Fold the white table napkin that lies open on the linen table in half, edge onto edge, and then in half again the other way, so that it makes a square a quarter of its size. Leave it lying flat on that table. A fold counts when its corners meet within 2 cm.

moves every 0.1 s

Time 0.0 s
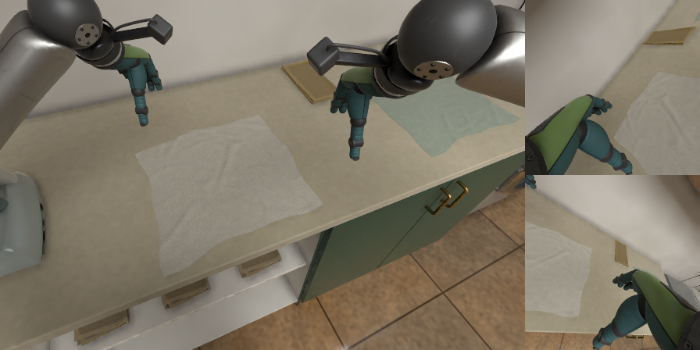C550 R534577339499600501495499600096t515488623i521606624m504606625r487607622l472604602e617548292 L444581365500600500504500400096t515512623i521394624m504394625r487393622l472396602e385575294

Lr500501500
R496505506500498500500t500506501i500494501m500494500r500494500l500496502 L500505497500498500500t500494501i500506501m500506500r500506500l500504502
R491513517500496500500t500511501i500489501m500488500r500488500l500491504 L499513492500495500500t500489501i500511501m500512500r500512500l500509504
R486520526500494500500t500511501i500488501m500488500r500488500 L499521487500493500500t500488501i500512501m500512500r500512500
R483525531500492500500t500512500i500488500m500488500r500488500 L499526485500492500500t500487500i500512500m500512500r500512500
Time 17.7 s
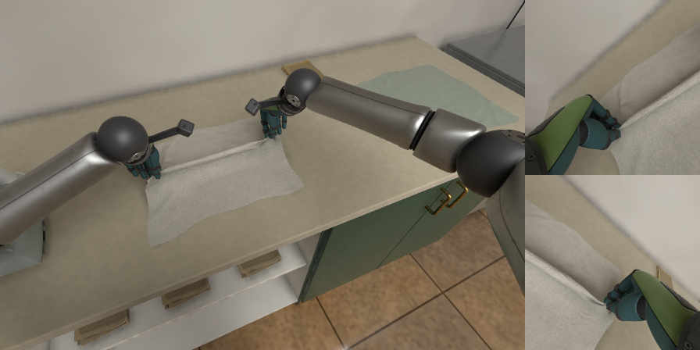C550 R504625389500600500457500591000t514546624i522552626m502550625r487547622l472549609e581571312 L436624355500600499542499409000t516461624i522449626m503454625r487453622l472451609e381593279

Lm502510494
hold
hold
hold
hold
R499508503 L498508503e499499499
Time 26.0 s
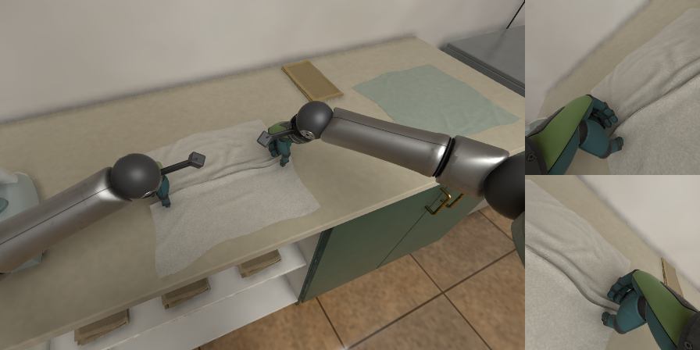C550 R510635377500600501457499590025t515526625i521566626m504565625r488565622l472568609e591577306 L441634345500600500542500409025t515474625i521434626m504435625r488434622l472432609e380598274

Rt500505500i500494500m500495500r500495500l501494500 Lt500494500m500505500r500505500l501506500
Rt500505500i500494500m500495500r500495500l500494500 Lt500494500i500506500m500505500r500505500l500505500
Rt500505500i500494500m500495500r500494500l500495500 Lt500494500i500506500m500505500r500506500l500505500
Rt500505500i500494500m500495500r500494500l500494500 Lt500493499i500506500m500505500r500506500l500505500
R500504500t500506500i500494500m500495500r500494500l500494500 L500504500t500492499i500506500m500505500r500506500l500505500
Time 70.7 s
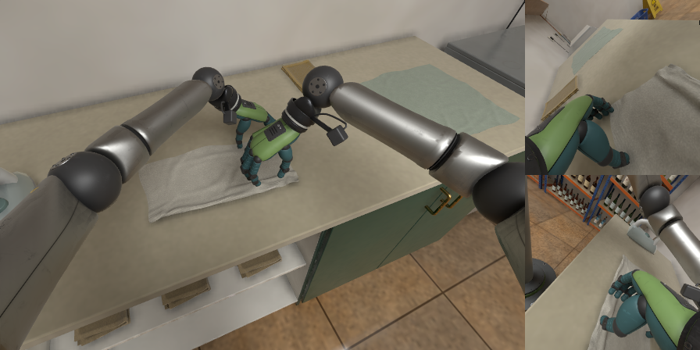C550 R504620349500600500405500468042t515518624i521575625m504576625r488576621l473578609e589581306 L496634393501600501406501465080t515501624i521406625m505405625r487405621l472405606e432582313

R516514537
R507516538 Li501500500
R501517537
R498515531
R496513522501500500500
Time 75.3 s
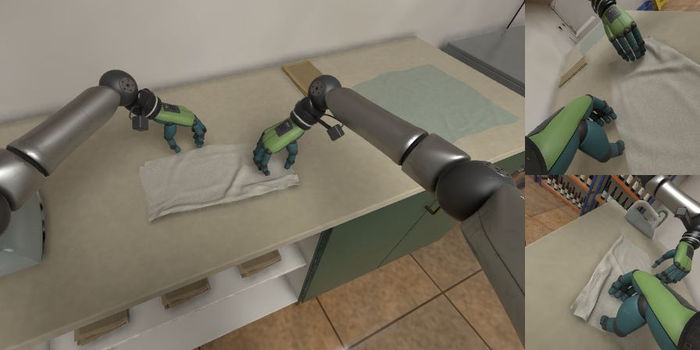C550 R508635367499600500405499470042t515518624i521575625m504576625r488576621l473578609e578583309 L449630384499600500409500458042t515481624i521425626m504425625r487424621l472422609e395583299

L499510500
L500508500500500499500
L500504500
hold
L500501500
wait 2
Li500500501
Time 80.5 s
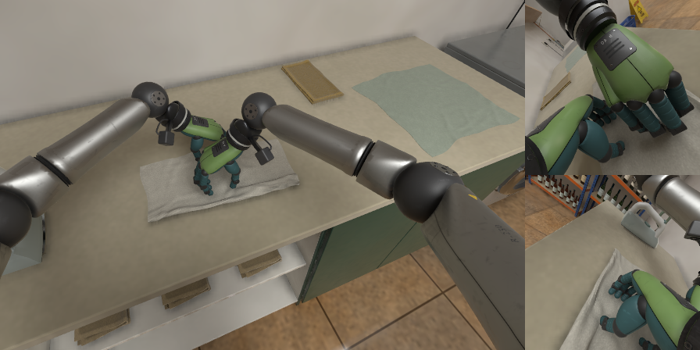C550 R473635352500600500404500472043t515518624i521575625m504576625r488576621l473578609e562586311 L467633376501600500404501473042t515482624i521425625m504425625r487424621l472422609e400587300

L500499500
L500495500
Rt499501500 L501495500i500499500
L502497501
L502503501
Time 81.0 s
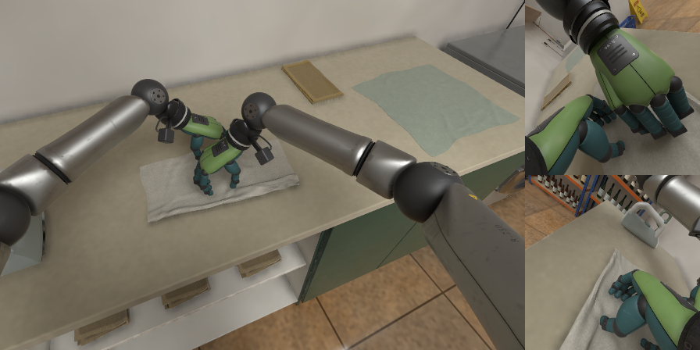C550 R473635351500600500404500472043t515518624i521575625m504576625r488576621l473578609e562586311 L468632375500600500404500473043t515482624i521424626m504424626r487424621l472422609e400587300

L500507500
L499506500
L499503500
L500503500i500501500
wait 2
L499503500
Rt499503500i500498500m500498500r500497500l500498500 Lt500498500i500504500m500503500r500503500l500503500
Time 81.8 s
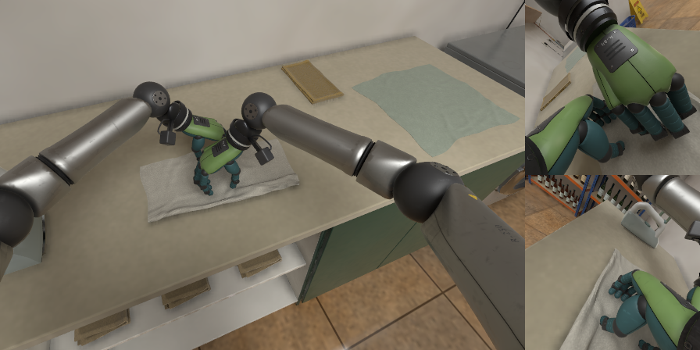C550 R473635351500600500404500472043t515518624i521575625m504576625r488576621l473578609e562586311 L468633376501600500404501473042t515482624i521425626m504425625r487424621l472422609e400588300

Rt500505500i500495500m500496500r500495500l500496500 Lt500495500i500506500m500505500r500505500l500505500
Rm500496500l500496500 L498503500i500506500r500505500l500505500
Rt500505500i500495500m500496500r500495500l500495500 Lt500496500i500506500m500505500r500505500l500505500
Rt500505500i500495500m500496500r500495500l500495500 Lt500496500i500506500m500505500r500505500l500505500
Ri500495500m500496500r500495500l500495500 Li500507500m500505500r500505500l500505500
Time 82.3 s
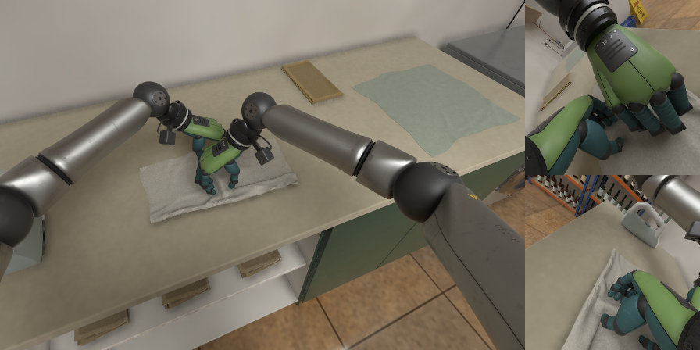C550 R473635352500600500404500472032t515522625i521568625m504569625r488568621l472570609e562586311 L468633376501600500404501473028t515476624i521433626m504433625r487432621l472430609e400588300

Rt500505500i500495500m500496500r500495500l500495500 Lt500496500i500507499m500505500r500505500l500505500
Rt500505500i500495500m500496500r500495500l500495500 Lt500496500i500507499m500505500r500505500l500505500
R500503499t500506500i500494500m500496500r500495500l500495500 Lt500496500i500506500m500505500r500505500l500505500
Rt500506500i500494500m500496501r500495500l500495500 Lt500496500i500505500m500505500r500505500l500505500
Rt500506500i500494500m500496501r500495500l500494500 Lt500495500i500505500m500505500r500505500l500505500
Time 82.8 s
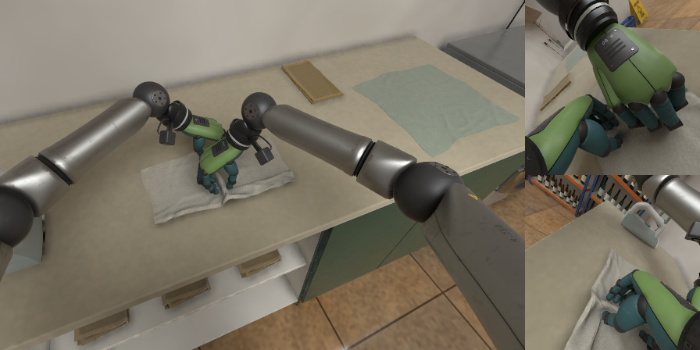C550 R473635351500600500404500472020t514527625i521560626m504563626r488560621l472563609e562586311 L468633376501600500404501473015t515471624i521441626m504441625r487440622l472438609e400588300

Rt500506500i500494500m500495500r500495500l500494500 Lt500495500i500506500m500505500r500505500l500505500
Rt501507500i500494500m500494500r500495500l500494500 Lt500495500i500505500m500505500r500505500l501505500
Rt501507500i500493500m500494500r500495500l500494500 Lt500495500i500506500m500505500r500505500l501505500
Rt501507499i500493499m500494499r500495500l500494500 Lt500495500i500506499m500505500r500505500l500505500
Rt500507499i500492498m500494499r500495500l501494500 Lt500495500i500507499m500505500r500505500l500505500
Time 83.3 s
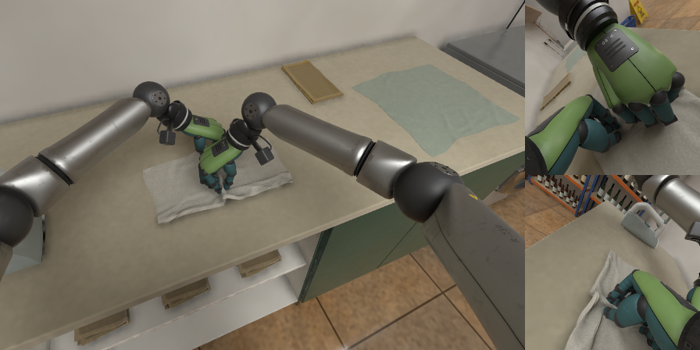C550 R473635351500600500404500472003t515535625i521551626m504555625r487553622l472553610e562586311 L468633376501600500404501473001t515465625i521449626m504448625r487447622l472446609e400588300

Rt500507500m500494500r500495500l501495500 Lt500494500m500505500r500505500l500505500
Rt500504500r500495500 Lt500493500m500505500r500505500l500505500
R500503500t500501499m500495500 L499502500t501482494i499509496m500505497
R500500500500500499500t501513496i499494498m500497498 L499500500t503466485i497518492m500510495
R501495500t503528489i498486494m501494496 L499495500500500501500t506455475i496525487m501514492
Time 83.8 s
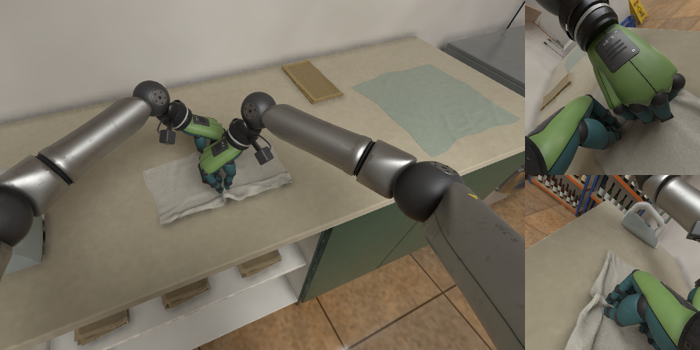C550 R473634351501600500404501472000t514536625i521550625m504550626r487547622l473549610e562586311 L468633375500600500404500473000t516462625i523449626m503451626r487453622l472451609e400587300

R500486500t506541480i497479490m501491494 L499486500
R500479500t507543476i498476488m501489493 L500480500e497488504
R500478500 L500478501
R501480500t507541477m502489494 L500480500
R500487499 L500487500
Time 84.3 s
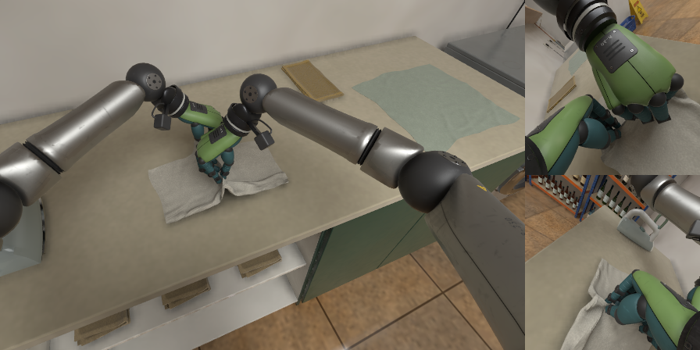C550 R473624351500600500404501472000t513540624i521550626m503550625r487547622l473549610e563582313 L468623375499600500404499473000t516462625i522448626m504452625r487453622l472451609e399583301

hold
R500500500t507541477m501488494
hold
hold
hold
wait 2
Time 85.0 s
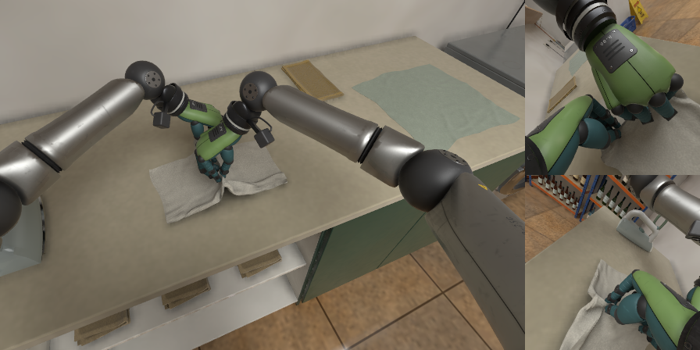C550 R473624351500600500404500472000t514540625i521550626m508551626r487548622l473549610e563581313 L468623375499600500404499473000t516461625i522448626m504452625r487453622l472451609e399582301

R501507499499500502500 L500507501499500503500
R501513500499500504500 L501514501498500505500
R502516500499500505500 L502517502498500507500
R502516500498500505500 L501517501498500508500
R502513500e503507497 L501515501499500507500
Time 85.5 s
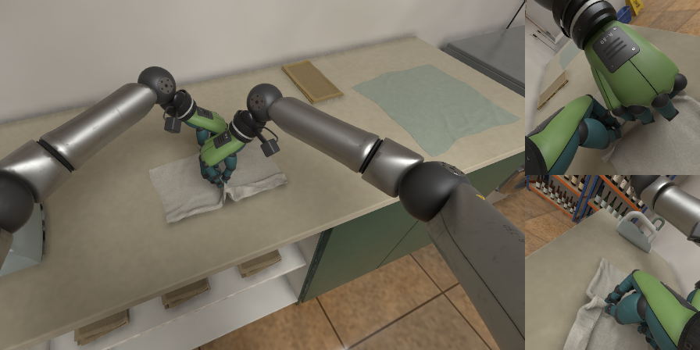C550 R473629351495600499404495472000t514540625i521550626m508551626r487548622l473549610e565586311 L468628375491600497404491473000t516461625i522448626m504452625r487453622l472451609e403583303

R501509500499500502500e503504498 L501513501499500505500
R500505499e502503499 L500509501499500503500
R500504499500500501500 L500506501
hold
L499504501
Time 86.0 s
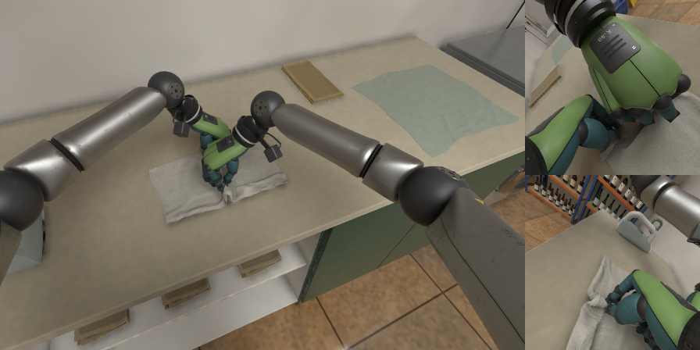C550 R473632352491600498404491472000t514539625i521550626m508551626r487548622l473549610e565587310 L469633376485599495405484473000t516461625i522448626m504452625r487453622l472451609e405583305

hold
hold
R501500500 L501503501
R503500500 L503502501
R505501501 L505502502
R505501501 L506503503
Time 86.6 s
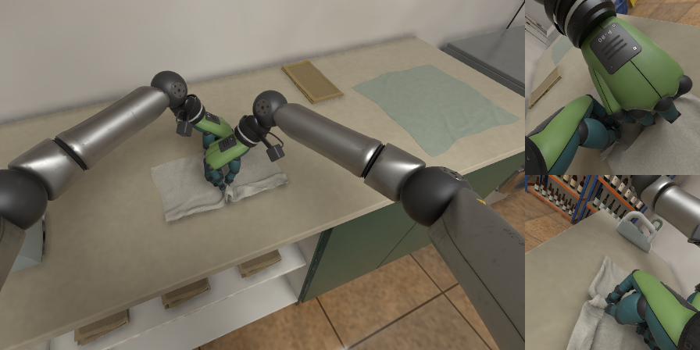C550 R475632352491600498404491472000t514540625i521550626m508551626r487548622l473549610e566588310 L470633376485599495405484473000t516461625i522448626m504452625r487453622l472451609e406583305

R505500501 L506503503
R504500500 L504502502
L502502501
hold
hold
R500501500500500499500t507540477i497476488r500499499 L499499501501500498500t504459477i496526487m501511494l500499500
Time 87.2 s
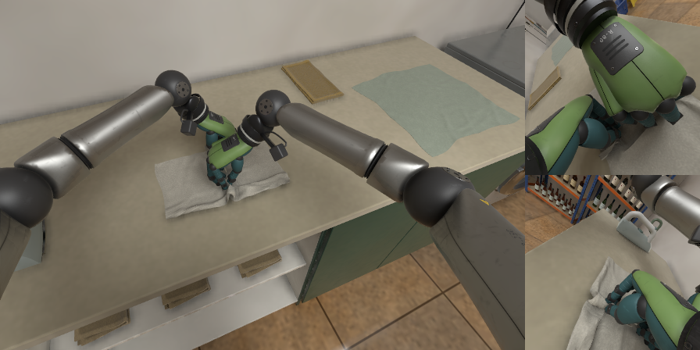C550 R476632352492600498404491472000t514540625i521550626m508551626r487548622l473549610e567588310 L472633377485599495405485473000t516461625i522448626m504452625r487453622l472451609e408583306

R500500500500500498500t505528487i498487494m497495496r500506500l498506501 L498497500501500497500t502472486i498514494m500502497r500493501l498493501
R499499499501500497500t502501497i500509500m497510499r499516501l497517501 L497497500502500496500t500499497i499494499m500484501r499483501l498483502
Rt501481500i500521501m498523501r499524500l499523500 L498497500502500495500t499519500i500480500m500472502r500475500l500477501
R500499500501500498500t502475501i500524499m499519500r501517500l501521499 L497497499501500495500t498525501i499479500m501479500r500482500l502479499
R500498500501500498500t501478501m499515500r502509499 L498497499501500496500t499522501i498481499m500486499r501491499l502487498
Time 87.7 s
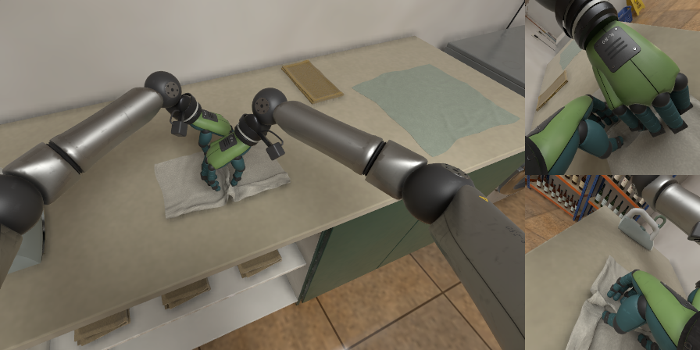C550 R476632352496600499404496472035t515522625i521572626m505572626r487571622l471574610e566586310 L471631376493600498404493472035t515478625i522429626m504427626r487429622l472426610e404584304

R499495500500500498500t500491500i500507499m499506499r501506499l502507499 L499495499501500496500t500508500i498492499m500496498r501494499
R500493500500500497500t500499500 L499492500501500496500i499498499
R500489500 L498488500501500496500t500499500l500499500
R501485500501500499500 L498485499501500497500
R508482504 L494482497
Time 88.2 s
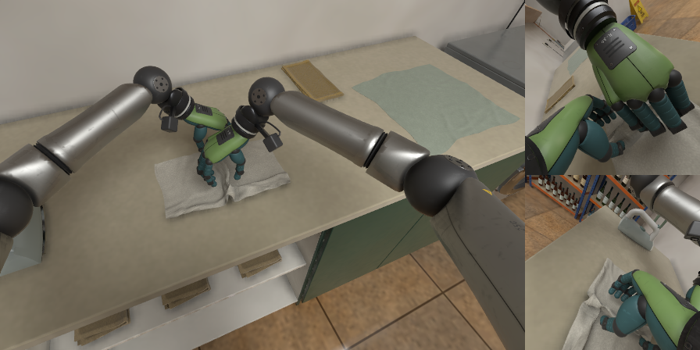C550 R476627352499600500404499472043t515518624i521576625m504576625r488576621l473578609e566583312 L470626376499600500404499472042t515482624i521424625m504425625r488425621l472422609e401584302

R517482508500499499500 L487481494500500499500
R526490514500498500500 L477489489500499499500e477494487
R530500519500497500500 L470499483500498500500e471497480
R526508527500495500500 L471508476500497500500e469502475
R515513532500495500500 L479513472
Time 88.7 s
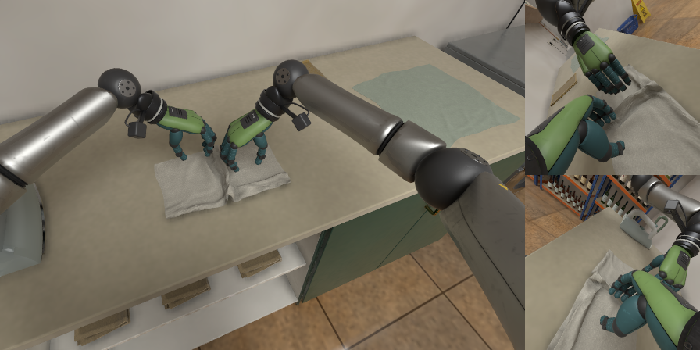C550 R490625363499600500406499467042t515518625i521575625m504576625r488576621l473578609e569580312 L457623367500600501405500469042t515482624i521424625m504425625r488424621l472422609e388582294

R507516530500496500500 L487517473499498500500
R503516524500497500500 L494518479
R501516515 L498518486
R500516508 L500516492
R500513503 L501512497
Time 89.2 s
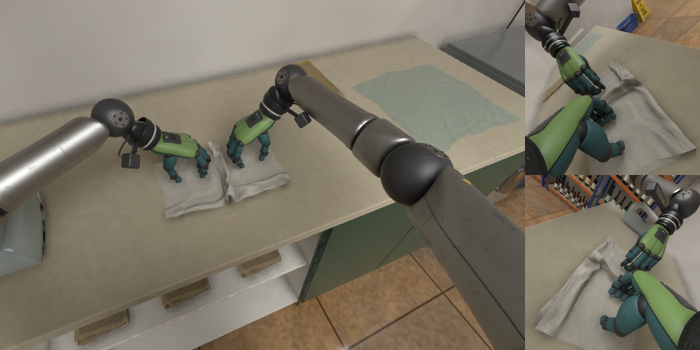C550 R491634372499600499407499463042t515518625i521575625m504576625r487576621l473578609e556579314 L455632358500600500405500468042t515482624i521424625m504425625r488424621l472422609e382586285

R500509501 L500509500
R502505500 L498505499
R505501501501502500500 L496501498
R508501501500503500500 L492501498
R511501501500504500500t500499500 L489501497
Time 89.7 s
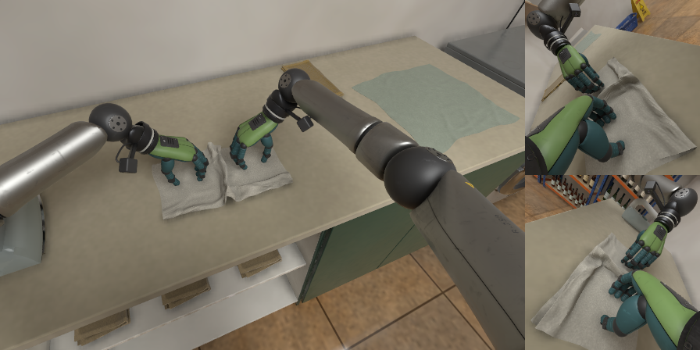C550 R494635373499600500406499466042t515519624i521575625m504576625r487576621l473578609e557580313 L452634358500600500405500468042t515482624i521424625m504425625r488424621l472422609e381587284

R512501500500504500500e518500499 L487500497
R514501500500504500500 L488500496500501500500
R512501501500504500500t500498500 L490501497
R509501501500503500500 L491500498
R506501501500502500500t500498500 L493500498
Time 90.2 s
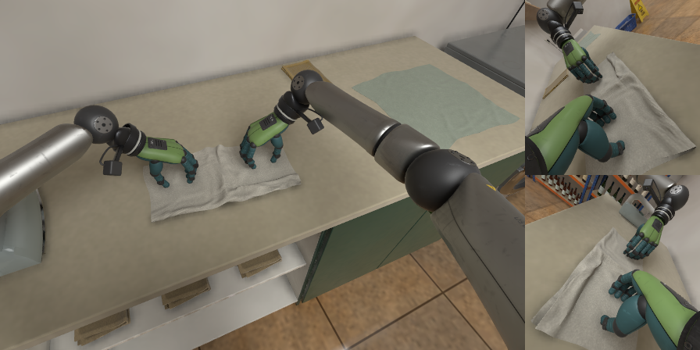C550 R500635373500600500404500473042t515519624i521575625m504576625r488576621l473578609e566581313 L446634356501600500405500469042t515482624i521424625m504425625r488424621l472422609e378586281

R504501501499502500500 L496501499
R503501500t500498500 L498500500
hold
Rt501497501m500499500
hold
R500499500 L500499500
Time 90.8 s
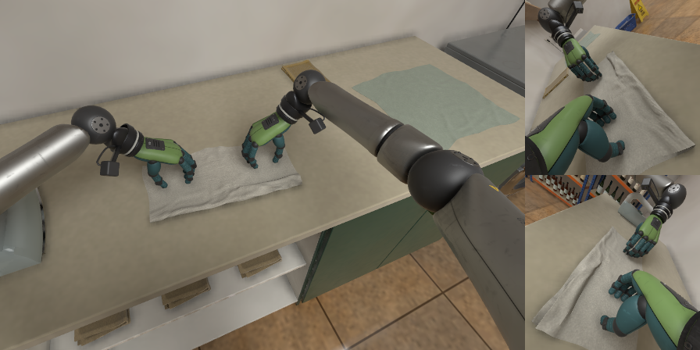C550 R501635373500600499403500474042t515518625i521575625m504575625r487576621l473578609e567581312 L446634356500600500405500469042t515481624i521424625m504425625r488424621l472422609e377586280

R500492499 L500492501
R498483495 L502484504
R491478481t500501499 L508480515500501500500
R484481468500499500500 L514482527
R475490464 L523489531500502500500e526496531
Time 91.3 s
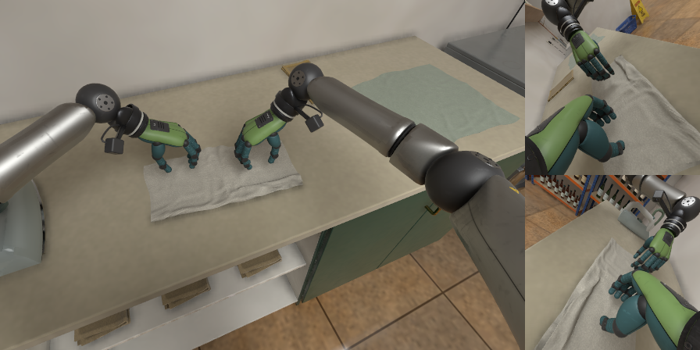C550 R495626363500600500404500473043t516518624i521575625m504575625r487576621l473578609e573580311 L450625364501600500405500470042t515481624i521424625m504425625r488424621l472422609e381584286

R466498467500499500500 L530497529
R460504473e487504501 L535503524500501500500
R460507480e480503503 L535507519501501500500
R468509486 L528509512
R479509492 L519509506
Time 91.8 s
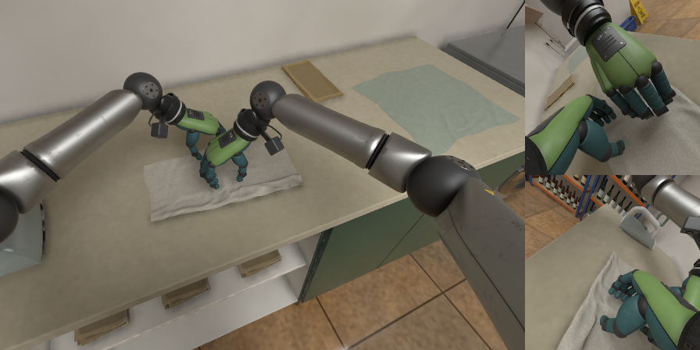C550 R476629351500600500404500473043t516518624i521575625m504575625r487576621l473578609e567583312 L467628374500600500404500472042t515481624i521424625m504425625r488424621l472422609e397585299

R489506497 L510506503500500500500
hold
hold
R500500499
R500501499
R500504500 L502504500
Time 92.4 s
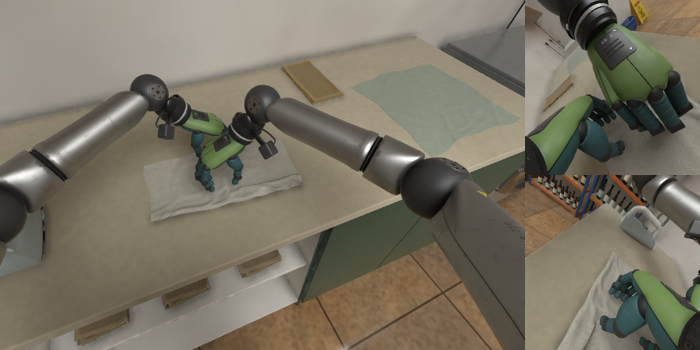C550 R475631351500600500404500473043t516518624i521575625m504575625r487576621l473578609e565584311 L468629375500600500404500472042t515481624i521424625m504425625r488424621l472422609e399585300

R501508500500501500500 L504508501500501500500
R501509500 L503509501
R500508500 L501507500
R499506500 L500506500
R500505500 L500506500
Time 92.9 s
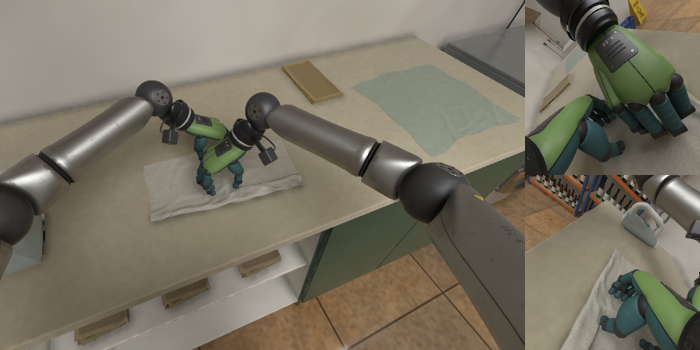C550 R475634351500600500404500473043t516518624i521575625m504575625r487576621l473578609e565586311 L470633375500600500404500473042t515481624i521424625m504425625r488424621l472422609e401587300

hold
R501502500
Lm500500501
Rt499501500m500501500
Rt499501501
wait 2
R500499500 Lm500499500
R500496500t499500500
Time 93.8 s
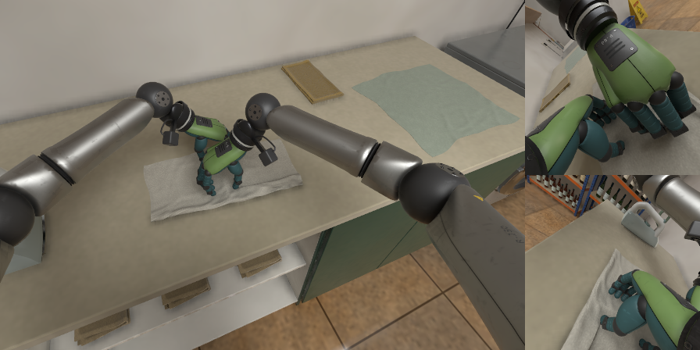C550 R475635351500600500404500473042t515519625i521576625m504576625r487576621l473578609e565586311 L470633375501600500404501473042t515482624i521425625m504425625r488424621l472422609e401587300

R501495501
R502498501 Lm500499501
R501503501
R500506501t501499499
R500506500
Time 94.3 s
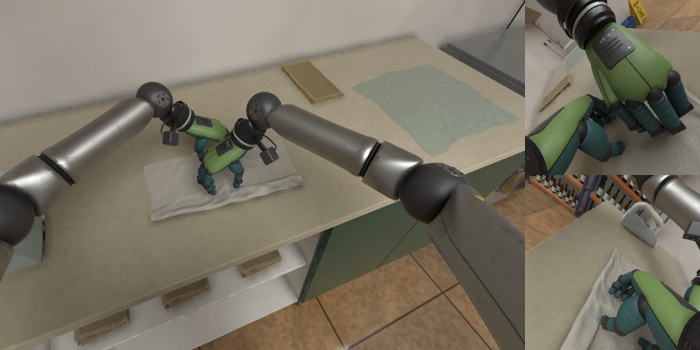C550 R475635351500600500404500473042t515519625i521576625m504576625r487576621l473578609e565586311 L470633375501600500404501473042t515482624i521425625m504425625r488424621l472422609e401587300

R500503500 Lm500498501
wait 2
Rt500502500i500498500m500498500r500497500l500497500 Lt500497500i500502500m500502500r500502500l501503500
Rt500504500i500495500m500496500r500495500l500495500 Lt500495500i500504500m500505500r500505500l501505500
Rm500496500l500495500 Lt500495500m500505500
Ri500495500m500496500r500495500l500495500 Lt500495500i500504500m500505500r500505500l500505500
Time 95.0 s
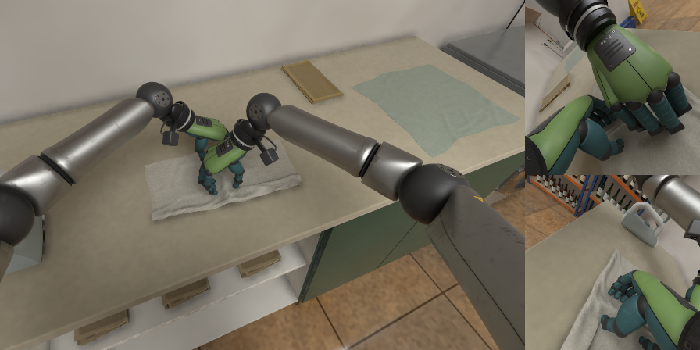C550 R475635351499600500404499473037t515520624i521572625m504572625r488571621l473574609e565587311 L470633375501600500404501473034t515478624i521428625m504429625r488429621l473427609e401587300

Rt500503500i500495500m500496500r500495500l500495500 Lt500496500i500504500m500505500r500504500l500504500
Rt500503500m500496500r500495500l500495500 Lt500496500i500504500m500505500r500504500l500505500
Ri500495500m500496500r500495500l500495500 Lt500496500i500504500m500505500r500504500l500505500
Rt500503500i500495500m500496500r500495500l500495500 Lt500495500i500504500m500505500r500504500l500505500
Rt500504500i500495500m500496500r500495500l500495500 Lt500495500i500504500m500505500r500504500l500505500
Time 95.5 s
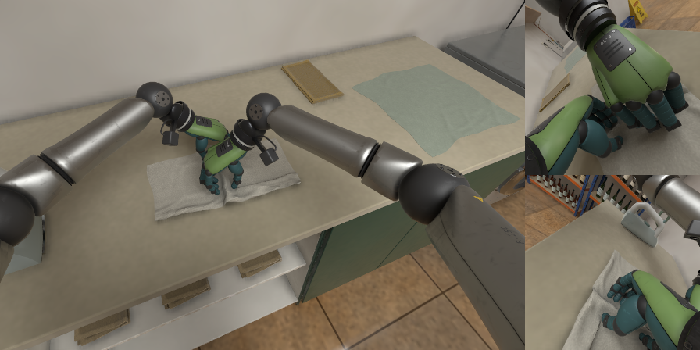C550 R475635351499600500404499473028t515523624i521566625m504566625r488564621l473566609e565587311 L470633375501600500404501473023t515473625i521434625m504436625r488435621l473434609e401587300

Ri500495500m500496500r500495500l500495500 Lt500495500i500504500m500505500r500504500l500505500
Rt500504500i500495500m500496500r500495500l500495500 Lt500495500i500504500m500505500r500504500l500505500
Rt500504500i500495500m500496500r500495500l500495500 Lt500495500i500504500m500505500r500504500l500505500
Rt500504500i500495500m500496500r500495500l500495500 Lt500494500i500504500m500505500r500504500l500505500
Rt500504500i500495500m500496500r500495500l500495500 Lt500494500i500504500m500505500r500504500l500505500
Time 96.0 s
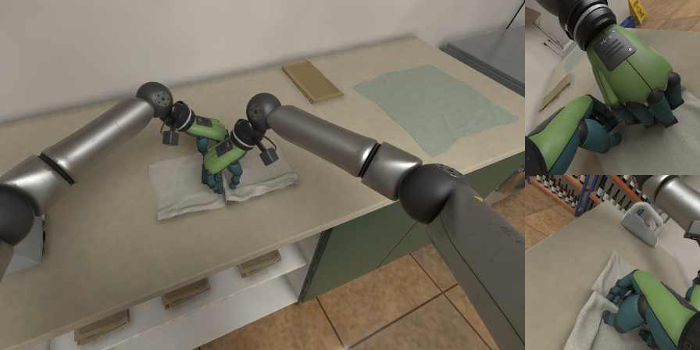C550 R475635351499600500404499473016t515528624i521559626m504560625r487556622l472558609e565587311 L470633375500600500404500473009t515466625i521440625m504443625r488441621l472442609e401587300

Rt500505500i500494500m500496500r500495500l500495500 Lt500494499i500504500m500505500r500505500l500505500
Rt500505500i500494500m500496500r500495500l500495500 Lt500493499i500505500m500505500r500505500l500506500
Rt500505500i500494499m500496500r500495500l500495500 Lt500493499i500505500m500506499r500505500l500506500
Rt500505500i500494499m500495500r500495500l500495500 Lt500498499i500505500m500501499r500505500
Rt500505500i500495499m500495500 Li500506500r500505500
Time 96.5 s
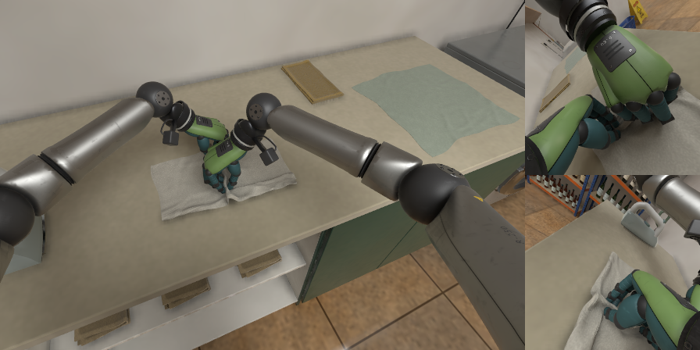C550 R475635351499600500404500473003t515534624i521551625m504554625r487549622l472550609e565587311 L470633375501600500404501473000t515462625i521445626m504448626r488448622l472450610e401587301

Rt500505500m500495500 Li500506499r500505500
Rt500506500m500495500 Li500507498
Rt501509497i499495498m500498499 Lt501484495i499508496m500504498
Rt503525490i498486494m501494496 Lt503470487i498515493m501508497
Rt505538481i497478489m501490494 Lt506460478i498521489m501511495
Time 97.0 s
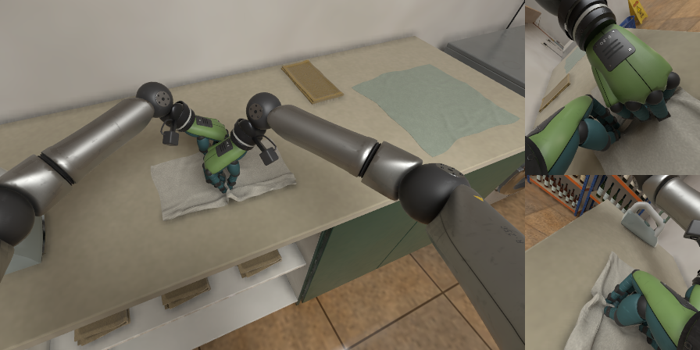C550 R475635352500600500404500473000t515537625i521550625m504550625r487547622l472548609e565586311 L470633375501600500404501473000t514461624i520447626m504448625r488453622l472451609e401587301

Rt506542477i497476487m501488493
Rm501488494 Lt507462478i501524488
hold
Lm501510494
Rt507539478m503490494
Li497524488
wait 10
R500502499
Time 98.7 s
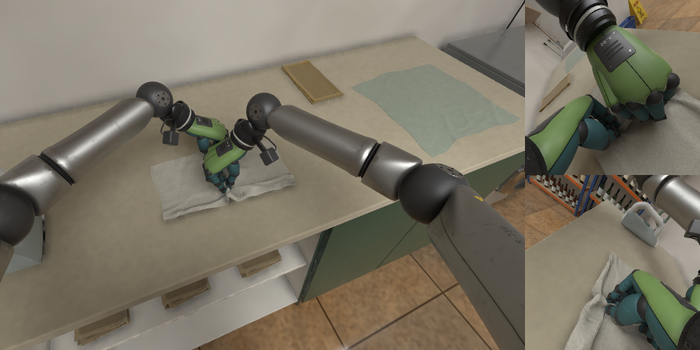C550 R475635352500600500404500473000t514539624i521550626m502549625r487547622l472548609e565586311 L470633375501600500404501473000t516459624i522447626m504448625r488453622l472451609e401587301

R500499499 L499499500500500501500
R500494499500500499500 L499494500
R500486500 L500486501500500501500
R500479500 L500479501
R500477500e503486505 L500477501
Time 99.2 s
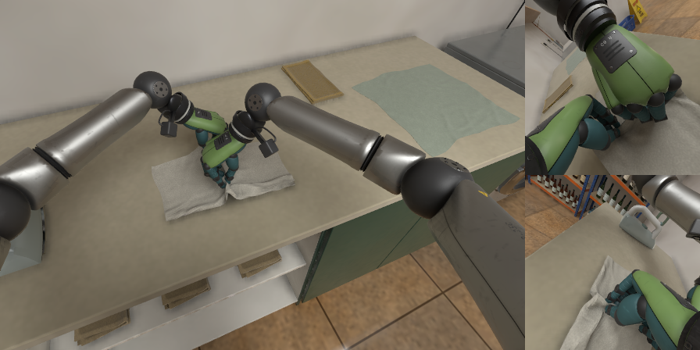C550 R475628351500600500404500473000t514539624i521550626m502549625r487547622l472548609e565584311 L470627375499600500404499473000t516459624i522447626m504449624r488453622l472451609e400585301

R500480499 L500480500
R501488499 L500487501
hold
R500500500
hold
hold
